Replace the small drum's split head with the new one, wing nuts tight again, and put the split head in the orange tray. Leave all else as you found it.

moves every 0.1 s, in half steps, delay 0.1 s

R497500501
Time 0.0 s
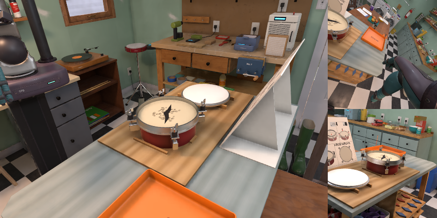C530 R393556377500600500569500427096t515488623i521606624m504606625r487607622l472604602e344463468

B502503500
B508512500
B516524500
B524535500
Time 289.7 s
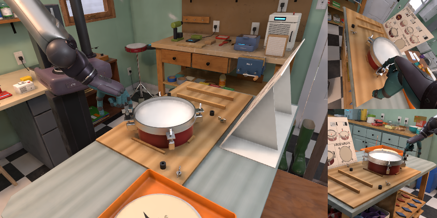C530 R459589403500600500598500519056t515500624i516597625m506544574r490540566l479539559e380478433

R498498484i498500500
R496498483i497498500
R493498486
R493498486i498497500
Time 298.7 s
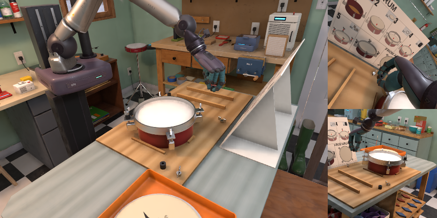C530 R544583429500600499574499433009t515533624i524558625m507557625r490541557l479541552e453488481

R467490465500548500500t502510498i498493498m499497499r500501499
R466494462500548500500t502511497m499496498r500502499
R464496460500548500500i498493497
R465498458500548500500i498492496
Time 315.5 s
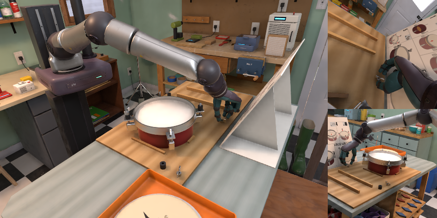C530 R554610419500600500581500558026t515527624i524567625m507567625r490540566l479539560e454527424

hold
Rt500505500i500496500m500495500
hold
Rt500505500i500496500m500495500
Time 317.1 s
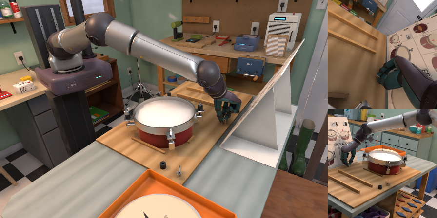C530 R554610419500600500581500558000t515539624i524553625m506553625r490540565l479539559e454528424

Rr500500497l501500497
Rm499492497r500500497
R497486501t501512496i499494498l501500498
R498462499m500492496r500500497l500500498
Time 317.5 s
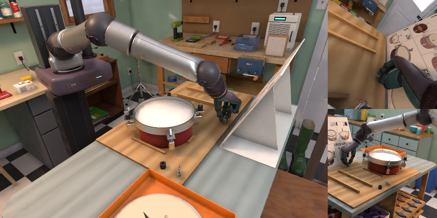C530 R554610419500600500581500558000t515540624i523553625m506552626r490540561l480539555e454528424

R498430499
R494398500r500501497l500500498
R492382499
R486380497
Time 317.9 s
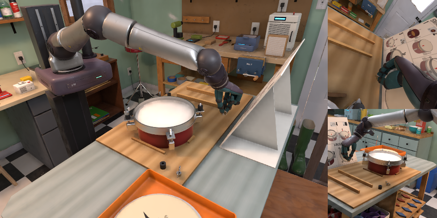C530 R554599418500600500581500558000t516540624i524552625m507553626r491541558l479539553e452523424

R481398494500506500500i499495498r499501498l500501499
R471422491500516500500
R459450490500528500500
R447470487502538501500
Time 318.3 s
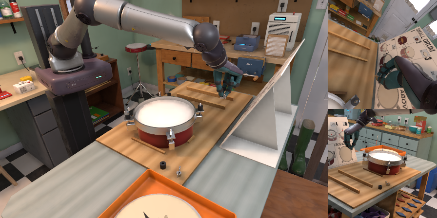C530 R551583417500600500584500554000t516540624i524552625m507553626r490542556l479540552e448512426

R438484488502544501500r500502499l500501499
R431492485500548500500
R429498484500548500500
R428500486500548500500
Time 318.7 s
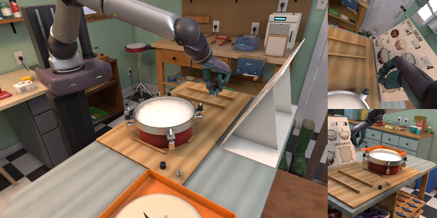C530 R541580415500600500595500532000t516540624i524552625m507552626r490543556l478541551e438499427

R440506489500540500500
R456516491500528500500
R476520495
R488516497
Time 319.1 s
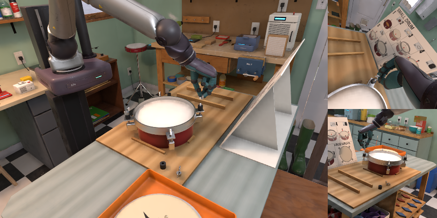C530 R532582413500600500599500511000t516540624i524552625m507552626r490543556l478541551e430490432

hold
hold
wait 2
R498502499
R498506499i499496498m498491495l500501500
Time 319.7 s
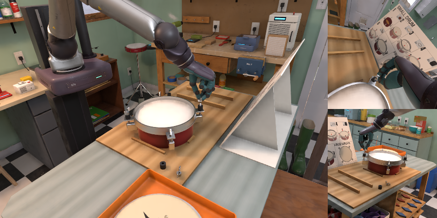C530 R531584413500600500600500509000t516540624i524552625m507552626r490543556l478541551e430490431

R500510500
R499512502
R497512501
R497512501
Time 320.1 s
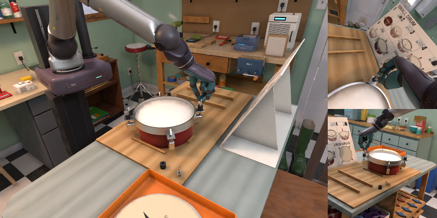C530 R532585413500600500600500510000t515540624i524553625m506551625r490543555l478542551e431491431

R496512500
hold
hold
R496498500
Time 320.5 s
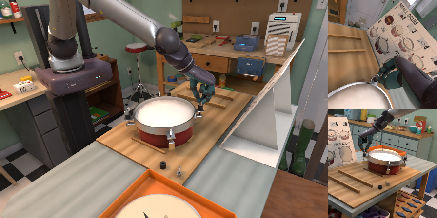C530 R532588413500600500600500510000t516541624i524553625m506552625r490543555l478542551e431492430

hold
Rt499511496i498494498
R496498499
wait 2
Rm500496498
Rt499507498i499500500m500495496
Rt498490502i501515503m499489486r500499501
Rt498468503i498532503m499486469r500498504l501499502
Rt497455501i496543500m499490458r500496505
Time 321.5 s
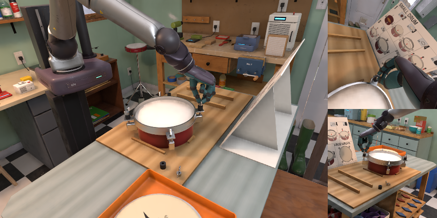C530 R532587413500600500600500510004t516537625i524562627m507550620r490543556l478542551e431492430

Rt500458498i493535497m500495459r500498508l501498507
Rt501475496i493522495l500499504
hold
Rm500500498r500500502l500500502
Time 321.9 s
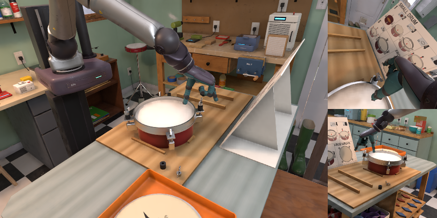C530 R531587413500600500600500510068t515490624i516603625m506544576r490540564l478540556e431492430

hold
Rt501503501i500497501l501499503
R494498500t501507502i500492502
R491498496t500505502i500495502m500500499l500499500
R485498494t500506500i500495500l500500501
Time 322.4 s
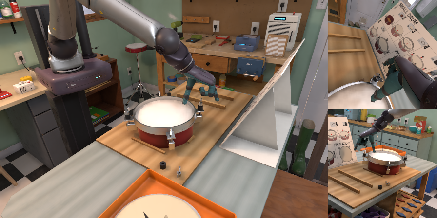C530 R531588413500600500600500510067t515491624i515602625m506543575r490540566l479539559e431492430

R484498491i500495500
R484498491t500503500
R486498492m500500501
R486498492t500501499l500500499
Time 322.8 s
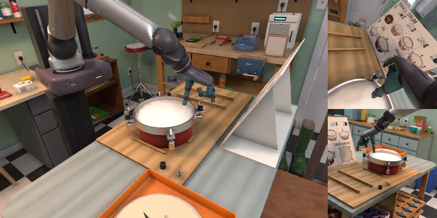C530 R530588412500600500600500510056t515498625i515595625m506543574r490540566l479539560e430491429

R484498491t500501500i500496500m501500500
R484498491i500499500
R483498493t500503500i500496500m500500499
R485500494t500501500i500502500m499500500
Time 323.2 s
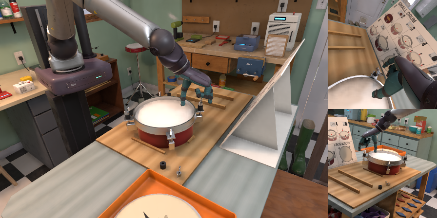C530 R527588410500600500600500510055t515498625i515592625m507543574r490540566l478539559e428491429

R485500494
R485500494
R484498498
R484498502
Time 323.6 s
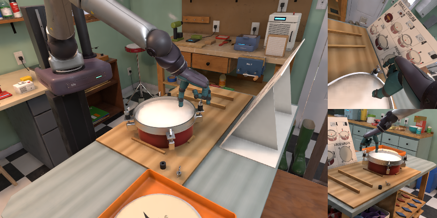C530 R525588409500600500600500510054t515499625i515594625m506543574r490540566l478539559e426491428

R483500504
R484502507
R486502503
R486500498
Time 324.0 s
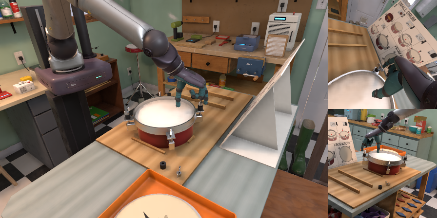C530 R523588409500600500600500510055t515499625i515594625m506543574r490540566l478539559e425490428

R486500492
R487498490
R486498492
R485498494
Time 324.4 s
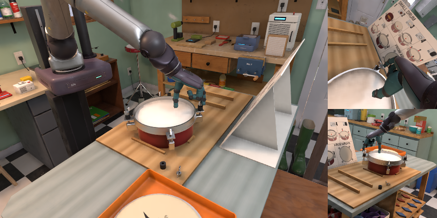C530 R521588409500600500600500510055t515499625i515594625m506543574r490540566l478539559e423489427

R484498496
R484498498
R484498502
R483498504
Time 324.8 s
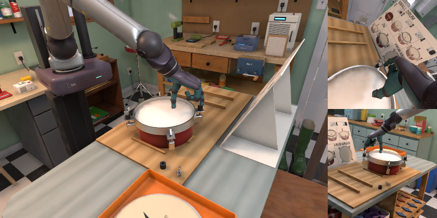C530 R519588408500600500600500510056t515499625i515596625m506543574r490540566l478539559e422489427

R483498506i500496501
R484498509i500495501
R487498512i500494501
R490500515
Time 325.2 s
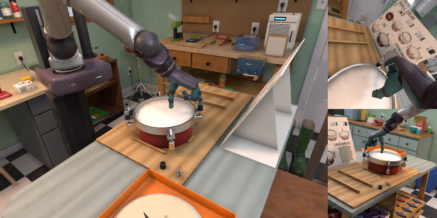C530 R517588408500600500600500509056t515499625i514597625m506543574r490540566l478539559e420488427

R491500516i501494501
R493498517
R495498517
R497498518i502497500
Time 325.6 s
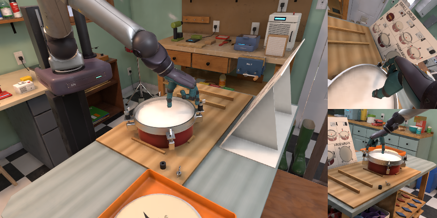C530 R516588410500600500600500509054t515499625i514593625m506543574r490540566l478539559e419487428

R499500519i502498500
R501500518i502500500
R504500517
R507500516i502502500
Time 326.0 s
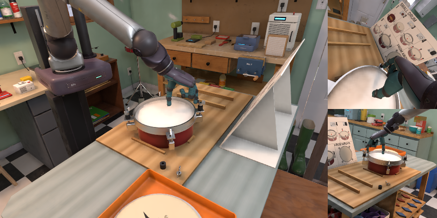C530 R516588413500600500600500509053t515499625i515591625m506543574r490540566l478539559e419486429

R509500515i502503500
R512498513
R513498510i502504500
R515498506i501505500
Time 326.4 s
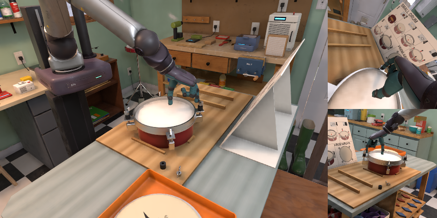C530 R517588415500600500600500509053t515499625i516591626m506543574r490540566l478539559e421486430

R514498502
R515498495i500506499
R514500493i500507499
R513500490i499508498
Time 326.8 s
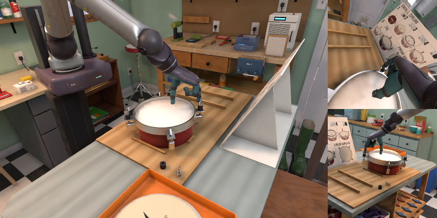C530 R519588415500600500600500510053t515499625i516590626m506543574r490540566l478539559e422487430

R510500487i499508498
R509498484i498508498
R505498483
R503496482i497505499
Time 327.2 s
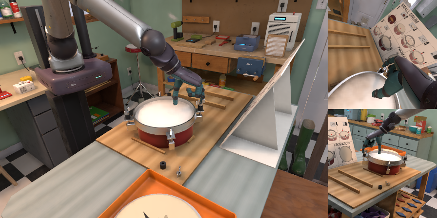C530 R521589414500600501599500510055t515499625i517595625m506543574r490540566l478539559e424488429

R501496481i497503499
R499496482498502499500
R495496481i497499500
R493496480i497497500
